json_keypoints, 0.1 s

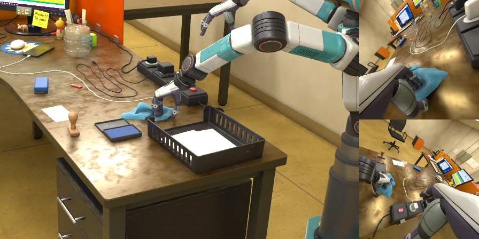R 547 79 270, 0 0 -100, 100 0 0, 93, tips 15 -10 122, 21 103 119, 4 105 123, -13 105 119, -28 101 98. L 672 258 16, -1 1 -100, -99 17 1, 32, tips 15 -24 122, 21 -71 123, 4 -70 122, -12 -70 120, -28 -67 108. Camera 162 2120 858, 22 -89 -41, -96 -26 5
{"right": {"points": [547.3, 79.2, 390.3, 490.5, 79.2, 270.3, 603.6, 79.2, 270.2], "thumb": [14.8, -9.7, 122.0], "index": [21.3, 103.4, 119.1], "middle": [3.9, 105.1, 122.9], "ring": [-12.6, 105.4, 119.5], "little": [-28.4, 101.5, 98.4]}, "left": {"points": [672.9, 257.5, 136.3, 646.0, 262.5, 16.7, 697.1, 253.8, 16.0], "thumb": [15.0, -23.7, 121.6], "index": [21.1, -70.6, 123.0], "middle": [4.0, -70.4, 122.4], "ring": [-12.4, -70.4, 119.7], "little": [-27.8, -67.2, 108.1]}}

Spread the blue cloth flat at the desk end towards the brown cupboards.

{"right": {"points": [545.7, 79.7, 390.7, 489.0, 79.6, 270.7, 602.1, 79.6, 270.6]}, "left": {"points": [670.8, 258.0, 133.8, 646.4, 262.4, 14.3, 691.0, 254.8, 13.4], "thumb": [14.9, -25.8, 121.6], "index": [21.1, -65.6, 123.0], "middle": [4.0, -66.3, 122.4], "ring": [-12.4, -64.3, 119.7], "little": [-27.9, -66.6, 108.0]}}
